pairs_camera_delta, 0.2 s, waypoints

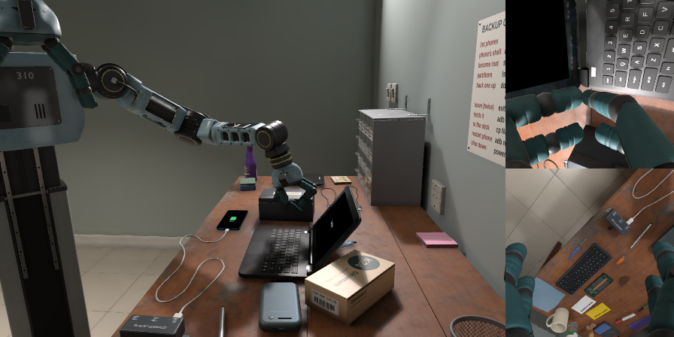R -304 -94 505, 4 97 22, 81 -16 56, 112, tips 19 -66 131, 19 66 131, -19 66 131, -19 -66 131. L 130 114 989, 36 92 16, -92 32 24, 0, tips 1 0 133, 19 -13 105, -19 -13 106, -19 13 106. Camera 416, -4 -97 -22

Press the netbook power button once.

R: position x=+0 y=+0 z=+0 rotation rx=-0.1 ry=+0.0 rz=-0.1 | L: position x=-14 y=-34 z=+1 rotation rx=+0.0 ry=+0.2 rz=-0.9 thumb thumb_x=+0 thumb_y=+0 thumb_z=+0 index index_x=+0 index_y=-1 index_z=+0 middle middle_x=+0 middle_y=+0 middle_z=+0 ring ring_x=+0 ring_y=+0 ring_z=+1
